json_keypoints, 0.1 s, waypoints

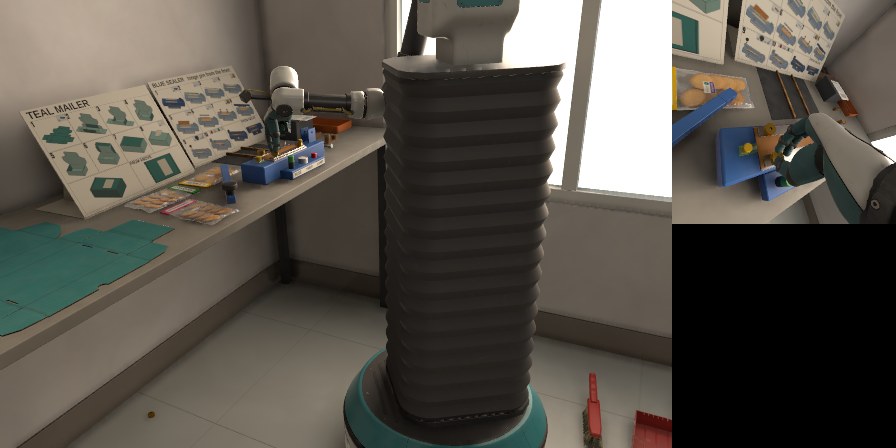R 412 -352 872, 1 0 -100, 22 -98 0, 5, tips 15 38 122, 23 57 124, 6 60 124, -10 42 57, -22 41 51. Base. Camera 395 1231 1277, -9 -92 -38, -99 11 -5
{"arm": {"points": [411.1, -352.1, 991.8, 409.8, -340.1, 871.8, 415.2, -364.5, 871.9], "thumb": [15.4, 38.1, 122.2], "index": [22.9, 56.7, 123.7], "middle": [6.1, 59.7, 123.5], "ring": [-10.0, 41.7, 56.7], "little": [-21.5, 41.1, 51.4]}, "base": [0.0, 0.0, 0.000]}

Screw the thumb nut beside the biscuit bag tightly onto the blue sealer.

{"arm": {"points": [412.4, -351.9, 987.5, 415.6, -330.9, 867.5, 408.0, -373.0, 867.5], "thumb": [14.9, 24.9, 124.2], "index": [23.8, 68.5, 125.6], "middle": [6.2, 68.4, 125.7], "ring": [-9.9, 41.7, 61.9], "little": [-21.6, 40.1, 56.5]}, "base": [0.1, 0.7, 0.000]}
